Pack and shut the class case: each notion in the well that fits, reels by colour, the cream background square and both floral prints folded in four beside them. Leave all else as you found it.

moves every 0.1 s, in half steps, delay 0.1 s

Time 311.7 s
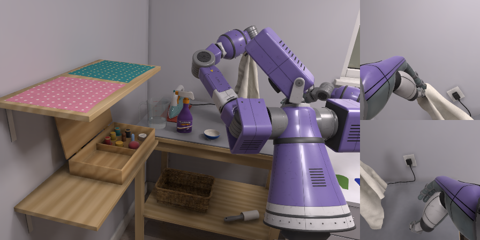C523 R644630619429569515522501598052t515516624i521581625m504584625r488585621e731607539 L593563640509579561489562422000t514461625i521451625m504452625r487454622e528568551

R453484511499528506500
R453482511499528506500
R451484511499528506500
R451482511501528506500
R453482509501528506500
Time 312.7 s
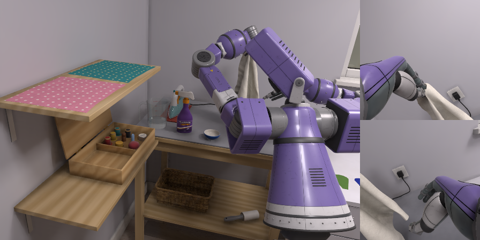C523 R624622625436562545561505579060t515510624i521584625m504585625r488585621e711605565 L593563640509579561489562422000t514461625i521451625m504452625r487454622e527568551

hold
hold
hold
R496504503
R493504505
R489506508
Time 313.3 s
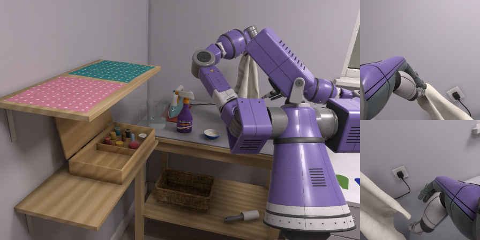C523 R622622626436562546561505579060t515510624i521584625m504585625r488585621e710604567 L593563640509579561489562422000t514461625i521451625m504452625r487454622e527568551

R487506508
R481506511
R480506513
R480508515
R480506515
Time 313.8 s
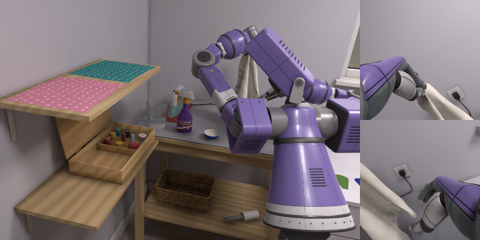C523 R618623629436562546561505579060t515510624i521584625m504585625r488585621e706605570 L593563640509579561489562422000t514461625i521451625m504452625r487454622e527568551

R478506515
R478508513
R484508513
R487504510
R491502505
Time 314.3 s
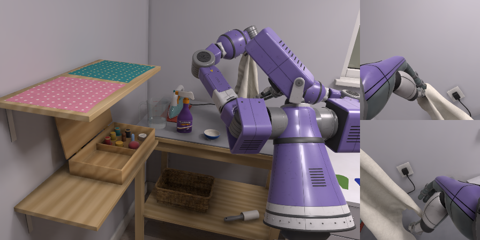C523 R613625632436562546561505579060t515510624i521584625m504585625r488585621e700606573 L593563640509579561489562422000t514461625i521451625m504452625r487454622e527568551

R494502503
hold
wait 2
Rt500505500i500495500m500495500r500495500
hold
Rt500505500i500495500r500495500
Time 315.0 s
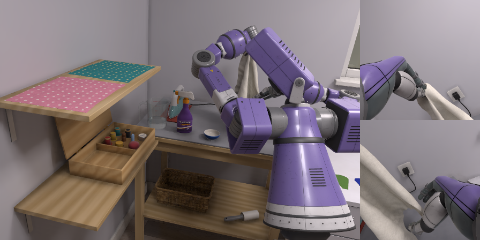C523 R612625633436561546561505579058t515510624i521583625m504584625r488584621e699607574 L593563640509579561489562422000t514461625i521451625m504452625r487454622e527568551

Rt500504500i500495500m500495500r500495500
Rt500504500i500495500r500495500
Rt500504500i500495500m500496500r500495500
Rt500504500i500495500m500496500r500495500
Rt500504500i500495500m500496500r500495500
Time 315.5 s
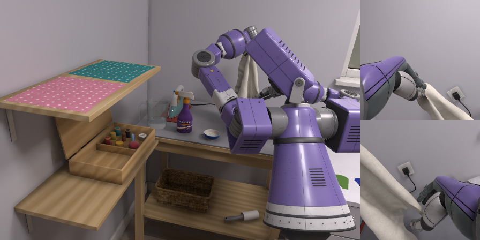C523 R612625633436561546561505579043t515517624i521575625m504576625r488576621e699607574 L593563640509579561489562422000t514461625i521451625m504452625r487454622e527568551

Rt500504500i500495500m500496500r500495500
Rt500504500i500495500m500496500r500495500
Rt500504500i500495500m500496500r500495500
Rt500504500i500495500m500496500r500495500
Rt500504500i500495500m500496500r500495500
